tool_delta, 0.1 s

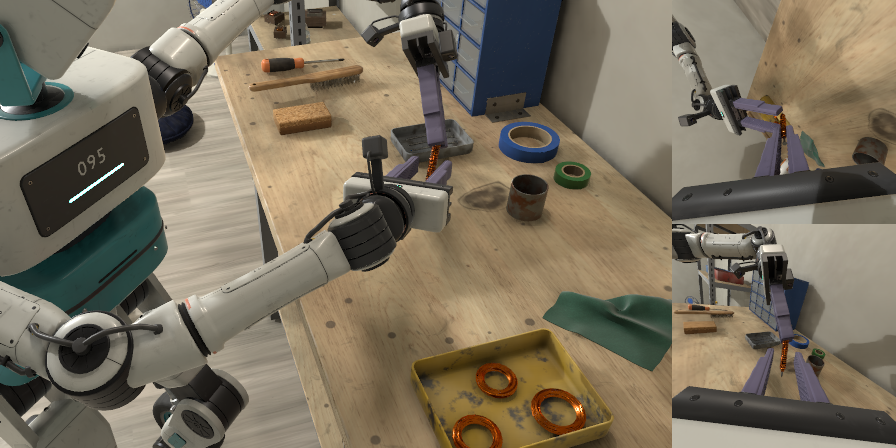R 129 520 756, 41 25 88, 91 -10 -40, 38. L 144 496 798, 9 62 -78, 33 72 61, 11. Camera 678, -1 63 77, 100 1 0

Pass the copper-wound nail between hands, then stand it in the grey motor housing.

R500501471 L494504498495499502490
